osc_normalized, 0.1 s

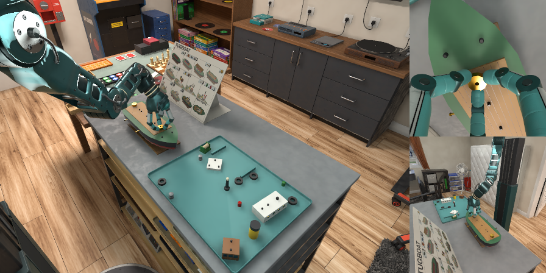R 488 258 936, 0 0 -100, -58 81 0, 18, tips 0 -18 151, 14 8 151, -15 9 151. Base. Camera 42 -527 1586, 52 58 -63, 75 -67 0

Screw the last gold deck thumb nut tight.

[0.000, 0.000, 0.000, -0.008, 0.005, -0.268, 0.95, 0.000, 0.000, 0.000, 0.000, 0.000, 0.000, 0.000, 0.000, 0.000, 0.000, 0.000, 0.000]
